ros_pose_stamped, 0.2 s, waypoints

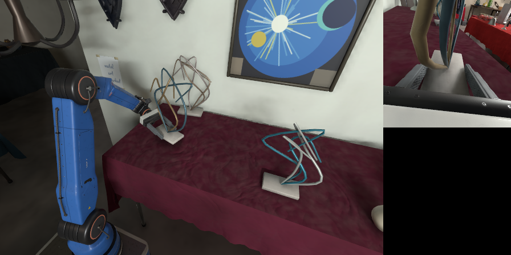R 790 -210 47, -28 -91 -31, -96 29 1, 90. Camera 60 -653 684, 75 31 -58, 38 -92 1
pose: {position: {x: 0.7895, y: -0.2102, z: 0.0466}, orientation: {x: 0.483, y: -0.651, z: 0.346, w: 0.472}}
gripper: {position: 0.0899}

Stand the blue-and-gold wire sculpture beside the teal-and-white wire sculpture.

pose: {position: {x: 0.7821, y: -0.2313, z: 0.0481}, orientation: {x: 0.487, y: -0.644, z: 0.355, w: 0.471}}
gripper: {position: 0.0799}
